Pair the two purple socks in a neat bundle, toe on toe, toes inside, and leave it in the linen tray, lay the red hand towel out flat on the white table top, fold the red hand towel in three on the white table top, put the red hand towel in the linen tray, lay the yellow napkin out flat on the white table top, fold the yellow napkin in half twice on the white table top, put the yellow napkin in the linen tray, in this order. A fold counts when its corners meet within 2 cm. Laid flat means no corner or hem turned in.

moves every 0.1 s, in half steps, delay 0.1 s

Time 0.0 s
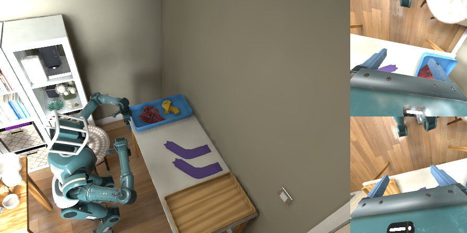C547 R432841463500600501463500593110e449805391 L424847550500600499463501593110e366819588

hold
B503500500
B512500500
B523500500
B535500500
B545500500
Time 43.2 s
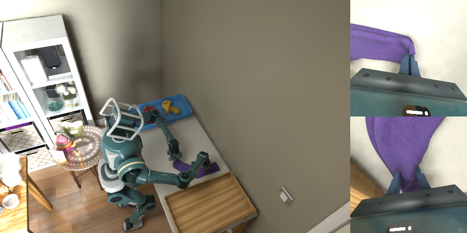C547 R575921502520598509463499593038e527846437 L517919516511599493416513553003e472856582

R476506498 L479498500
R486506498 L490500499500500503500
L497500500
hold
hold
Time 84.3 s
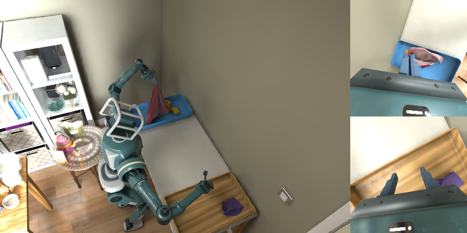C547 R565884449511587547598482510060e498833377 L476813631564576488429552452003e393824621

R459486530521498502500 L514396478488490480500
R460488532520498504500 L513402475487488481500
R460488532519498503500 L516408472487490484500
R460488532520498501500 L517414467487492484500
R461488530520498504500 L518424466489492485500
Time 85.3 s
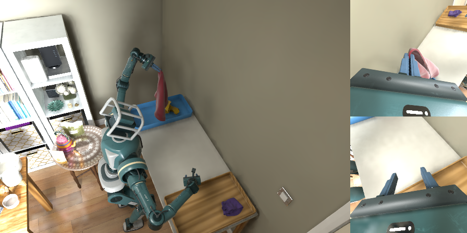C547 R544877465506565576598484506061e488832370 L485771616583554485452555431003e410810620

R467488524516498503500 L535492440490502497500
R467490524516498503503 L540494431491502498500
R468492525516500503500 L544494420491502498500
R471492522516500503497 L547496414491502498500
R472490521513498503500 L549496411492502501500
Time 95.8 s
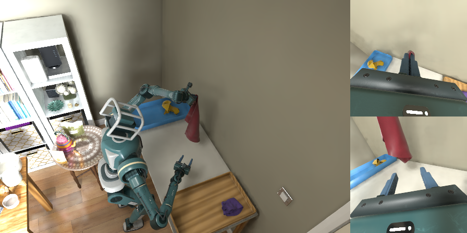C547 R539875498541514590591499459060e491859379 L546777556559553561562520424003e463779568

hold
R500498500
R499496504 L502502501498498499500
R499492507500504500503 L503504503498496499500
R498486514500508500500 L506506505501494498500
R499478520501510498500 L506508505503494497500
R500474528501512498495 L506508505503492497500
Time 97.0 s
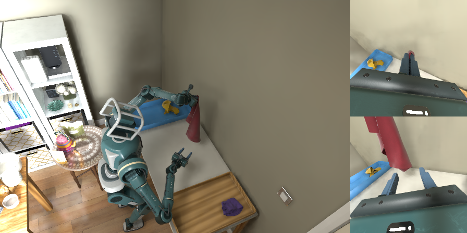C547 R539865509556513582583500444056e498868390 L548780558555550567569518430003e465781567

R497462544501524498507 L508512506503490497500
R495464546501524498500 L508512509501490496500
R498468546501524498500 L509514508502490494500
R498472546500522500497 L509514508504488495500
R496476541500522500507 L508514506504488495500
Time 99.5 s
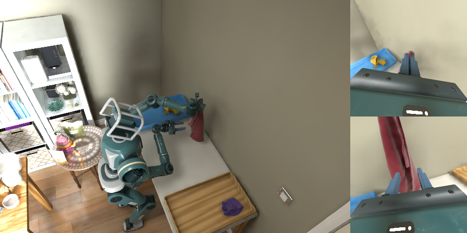C547 R532848552597507524524499403044e499878475 L557793565534538586590514458003e475790555

hold
hold
hold
hold
hold
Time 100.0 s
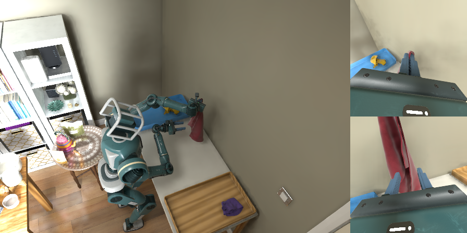C547 R532848552597507524524499403044e499878475 L557793565535538586590514458003e475790555

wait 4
R503500503500502500503
R509500505500502500495
R515502510
R519504511501502498488
R524504515501504498500
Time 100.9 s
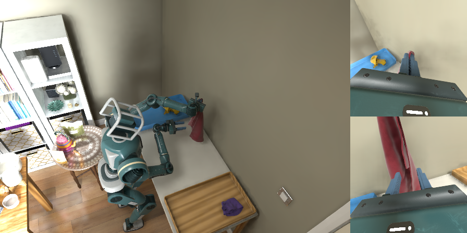C547 R534848553597507523524499403039e499877476 L557793565535538586590514458003e475790555

R527502518500504497497
R529504519498504499500
R528504516500504500500
R527502515
R525502511
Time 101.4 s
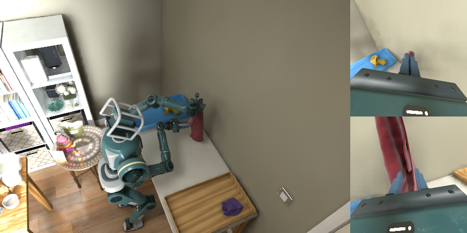C547 R541849557598506520520499402032e500875479 L557793565534538586590514458003e475790555

R523502509500500500500
R519500508500500500503
R516500509
R515500507500500500495
R513500506
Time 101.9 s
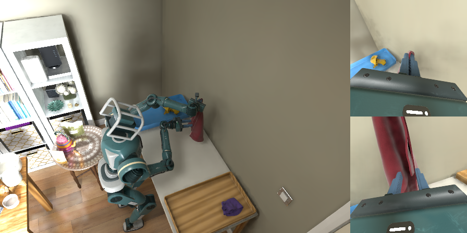C547 R547849560598506519519499402035e500873480 L557793565535538586590514458003e475790555

R513500506
R510500506
R508500506
R506500505
R505500504
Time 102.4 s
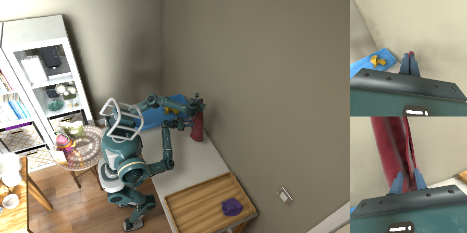C547 R550849561598506519519499402030e501871481 L557793565535538586590514458003e475790555

R503500503
hold
hold
hold
hold
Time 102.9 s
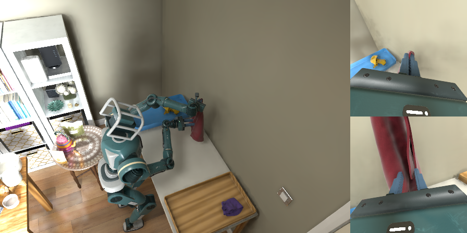C547 R551849562598506519519499402030e501871481 L557793565535538586590514458003e475790555

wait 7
R500500500500500500497
R501500498500500500490
R502500494
R504500493500500500490
R504500493
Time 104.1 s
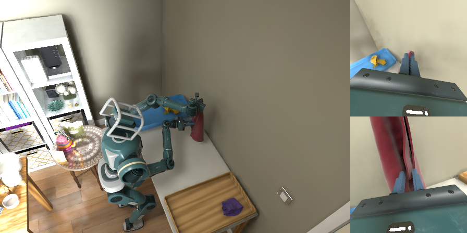C547 R551849561598506519519499402020e501871481 L557793565535538586590514458003e475790555

R504500493500500500496
R505500491
R505500491500500500495
hold
R501500498
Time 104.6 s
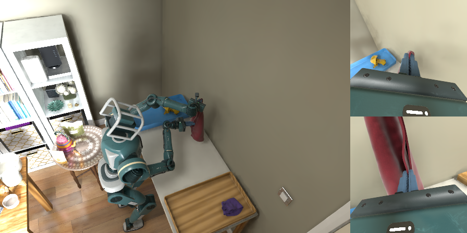C547 R552849559598506519519499402003e502872479 L557793565535538586590514458003e475790555

R501500498
hold
hold
hold
hold
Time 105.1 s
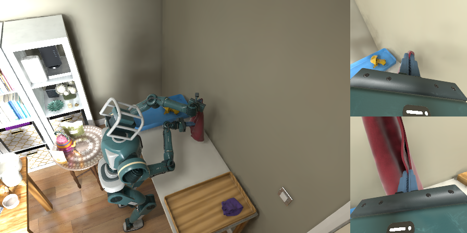C547 R552849559598506519519499402002e502872478 L557793565535538586590514458003e475790555

hold
hold
hold
hold
hold
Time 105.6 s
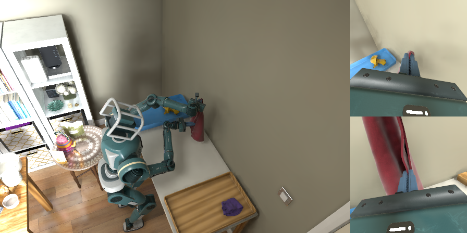C547 R552849559598506519519499402002e502872478 L557793565535538586590514458003e475790555

hold
R500498500504496495500 L499500502500500500500
R501498498506492492500
R505498494508490488500 L499500502497502500500
R506496492506488487500 L499500504494502500500
R505494491507488485500 L499500507493504502500
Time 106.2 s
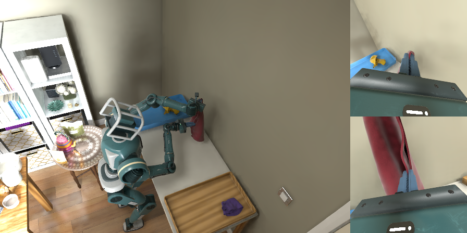C547 R553849558597498525525502403002e504873475 L557793565535539585589513457003e475789556

R505490491507486485500 L499500507492504504500
R508490488506486484500 L498500509490506502500
R510488485506486481500 L498498509489506501500
R510488485504484480500 L498498512487506502500
R511488483502484479500 L499500510487506502500
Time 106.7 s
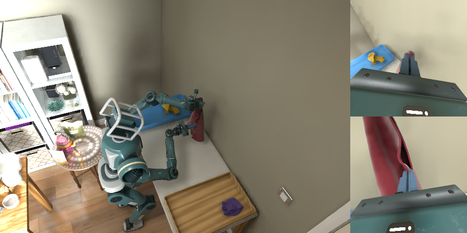C547 R555847555592482536537502407002e508875465 L556793567539547579586511451003e473788560

R513486482501484477500 L498500512486506501500
R513486482498482477500 L498500512484508500500
R513484482497482476500 L500500513482508500500
R514482480495482475500 L500500513482508500500
R514482480492482475500 L501500511482508500500
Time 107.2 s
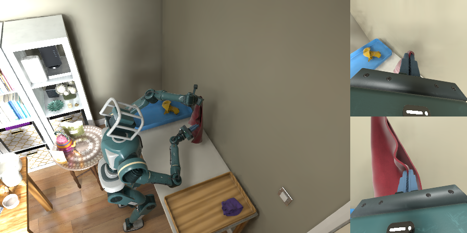C547 R558843550580465550550492414002e513874451 L556793570543558569583505444003e471788566

R514482480488482474500 L501500511482508500500
R515482479485482474500 L499500510480506499500
R514482480482482475500 L499500510481506497500
R514482480479482475500 L502500510481506497500
R515482482477482478500 L502500510481506497500
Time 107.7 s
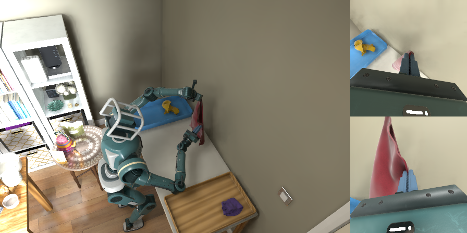C547 R562838545561456566559469425002e519867436 L556793573547569556579495439003e469788572

R515482482474482478500 L501500508481506497500
R514484483472484477500 L502500507481504497500
R513484485471486478500 L503500505483504496500
R513484485469488481500 L503500505483504496500
R512482486467488483500 L503500505484502494500
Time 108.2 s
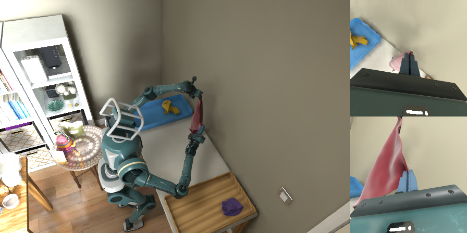C547 R566833541542465584559441445002e522856424 L557793574551575541576482438003e468789576

R512482486467490483500 L505500504484502494500
R514480486468492486500 L506502502481500494500
R517478486468494486500 L506504502481500494500
R519478484466498487500 L507504504480500493500
R519478487468500489500 L509506505481500492500
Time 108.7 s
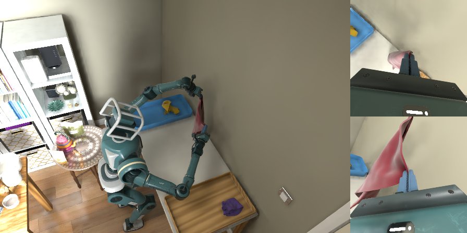C547 R570828537532486594553420470002e524846418 L558794575555579528575469441003e467791579

R519474487468502491500 L509506505479498490500
R519476487470504493500 L509508505479498490500
R520474486470508493500 L509508505478496489500
R521474484471510494500e500436500 L510510506478496489500
R522472487473510495500 L510510506479496488500
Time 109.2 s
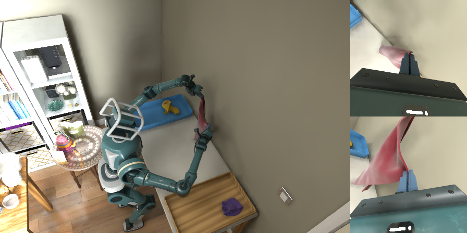C547 R575821534536510593546411492002e525830415 L561796576561578515573452451003e467795584

R522474487474512496500 L512510505479496488500
R520476488476514498500 L512512505479494488500
R519472487476516498500 L512512505482494487500
R519474487477518499500 L509510505482492487500
R520474486480520499500 L509510505480492486500
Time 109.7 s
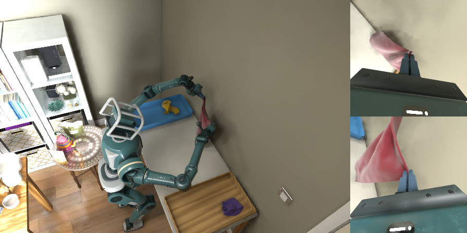C547 R580814531547529583544410507002e524817418 L564799578569572504569437464003e465800591

R520474488482520500500 L510510506482492485500
R520474488482520500500 L512512505483494486500
R516476490484520500500 L510510503485494487500
R516478490486520501500 L510508503486492488500
R515480492487520502500 L509508502486492488500
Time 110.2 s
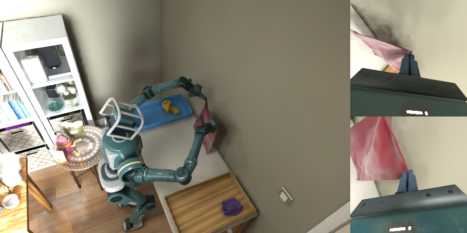C547 R585808528561541567546412512002e523807423 L567801579577564499562424479003e463807597

R514482493489520501500 L507508504489494488500
R514484493489520501500 L506508502491494489500
R511486493490520502500 L507506501491494492500
R510488495492518504500 L506506502492494494500
R508490496492518504500 L505506504495496493500
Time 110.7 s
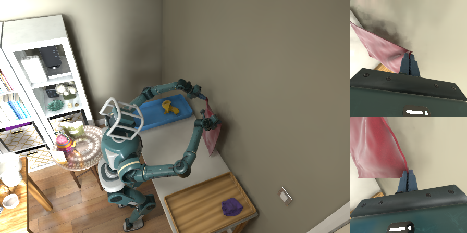C547 R589803526571548551550414512002e522800430 L569803579582557498556418490003e461812600

R504494498493516502500 L503502503497498495500
R500496500493512502500 L502500501497498497500
R501498498496508502500
L500500500498500499500
L500500500
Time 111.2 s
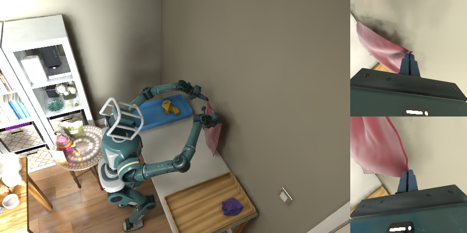C547 R590802526575552540553416511002e521796437 L569804580584554498554416493003e461813601

hold
hold
hold
hold
hold
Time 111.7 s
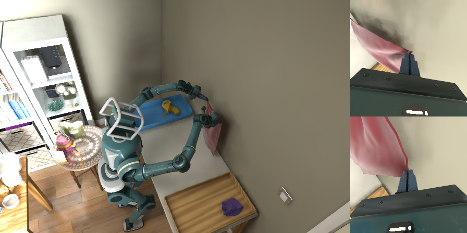C547 R590802526575552540552416511002e521796437 L569804580584554497554416493003e461813601

hold
L500500500
hold
hold
hold
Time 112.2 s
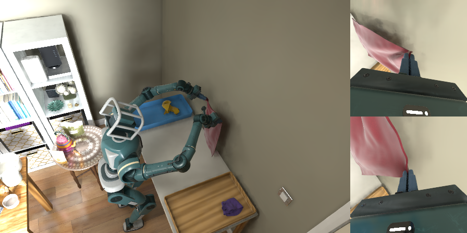C547 R590802526575552540553416511002e521796437 L569804580584554497554416493003e461813601

hold
hold
hold
hold
hold
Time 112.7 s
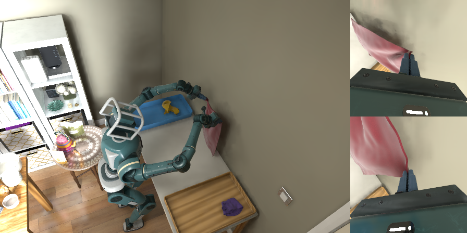C547 R590802526575552540553416511002e521796437 L569804580584554497554416493003e461813601

hold
hold
hold
hold
hold
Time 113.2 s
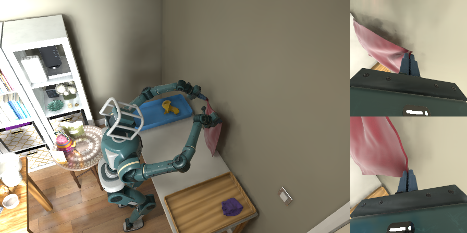C547 R590802526575552540553416511002e521796437 L569804580584554497554416493003e461813601

hold
hold
hold
R498512499 L498510499
R496524499499498502500 L496524499
R493542496e502510486 L493542496499500502500
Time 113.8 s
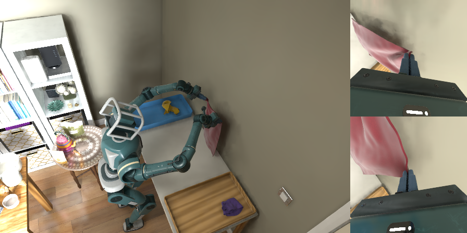C547 R590803526575552540553416511002e521797436 L569805580584554498554416493003e460814601

R491554495499498504500 L490554497497500503500
R488562495499498504500 L487562494498500506500
R485564496498496506500 L484562494
R475564492498496506500 L477564491498500506500
R468560486496496507500 L466562487496500507500
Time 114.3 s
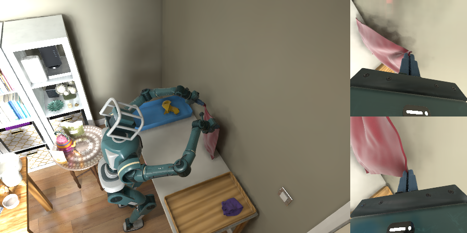C547 R587817525573555541555417513002e522801432 L566819578582556497556418494003e457821606

R456560481497496510500 L453562481497502510500
R444562476497496513500 L441564477495502512500
R433564474497496513500 L434564476496504515500
R427566472496496515500e495510459 L431564473496506515500e459516523
R428568471496496515500 L430566472494506516500
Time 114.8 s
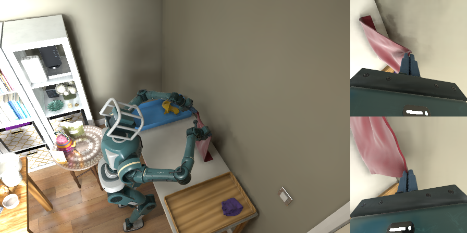C547 R575833520567561542561422517002e523806422 L553835573577563494563423495003e449829612

R431564473496496515500 L431566473494504516500
R433566474496494515500 L434566476496504517500
R437562476496494515500 L438562477497504516500
R440562475494494516500 L437562476497506516500
R440560475494494516500 L437560476496506517500
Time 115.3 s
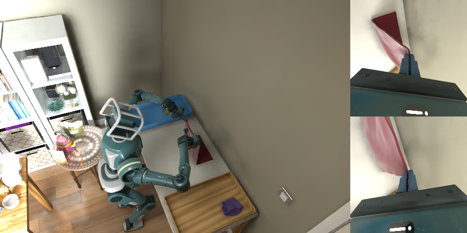C547 R556851513557570543569431522002e522811413 L535853566567573488573432495003e439834617

R437560476494494516500e495514478 L437560476496506517500
R440558475494494516500 L437558476496506517500
R440560475494492516500 L437560476496506517500
R440562475494492516500 L437562476496508520500e476508506
R440560475494492516500 L440560478496508520500
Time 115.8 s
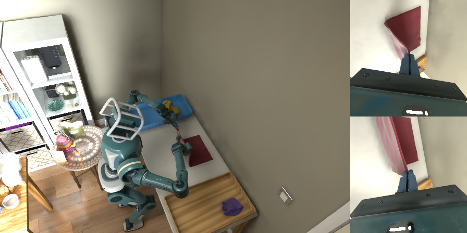C547 R540867506544579542576442529002e521816407 L518869560555581482582443493003e431838619

R438560474493492518500 L440558478497508519500
R438562474492492519500e497518485 L438560477496508520500
R440562475493490520500 L440560475498510521500
R441562477493490520500 L440560478498510521500
R443560475493490518500 L440560478498510521500
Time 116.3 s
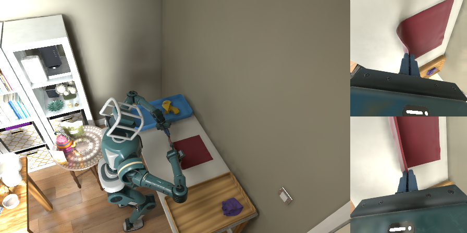C547 R524883500527587540582457538002e520822403 L502885554539589475590458488003e426842620

R443556478493490518500 L441558479498510521500
R444554479493490518500e500518497 L446556480499510520500
R447554479492490519500 L449554480499510520500e503512497
R447554479492490519500 L449552480500510521500
R450552479492490519500 L451552480500510521500
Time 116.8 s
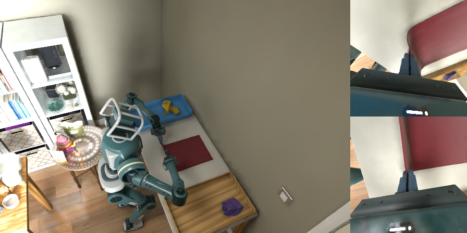C547 R509898494509593536584473548002e519828402 L487900548520594471595474481003e424846620

R453550481491490516500 L455552483502510520500
R459544484493490515500 L460546485501510517500
R465538486494490513500 L463540487501508517500
R472532487495492512500 L469532490501508514500
R475526489496494507500 L474526491501508511500
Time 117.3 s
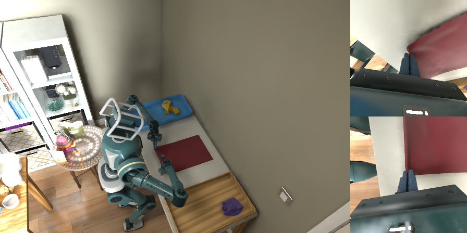C547 R498911489493595530582488557002e520834403 L475913543501596471596490472003e426851618

R478522489498496506500e502506504 L478522492499506510500
R478520489498496506500 L480520493501506511500
R481518492498496506500 L480518493501506508500
R485516493496496505500 L484516494502504507500
R490512494497496503500 L487512497500504506500
